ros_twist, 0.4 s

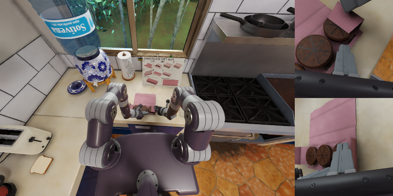R 438 -96 51, 64 40 -66, 3 -87 -50, 0. L 395 -10 21, 29 -69 -66, -92 -39 0, 0. Base. Camera 10 -3 856, 55 -2 -83, -4 -100 0

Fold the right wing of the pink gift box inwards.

right_twist: {linear: {x: -0.007, y: -0.071, z: 0.047}, angular: {x: -0.07, y: -0.03, z: 0.06}}
right_gripper: {position: 0.005}
left_twist: {linear: {x: 0.000, y: -0.001, z: 0.000}, angular: {x: 0.00, y: 0.00, z: 0.00}}
left_gripper: {position: 0.000}
cmd_vel: {linear: {x: 0.000, y: 0.000}, angular: {z: 0.000}}
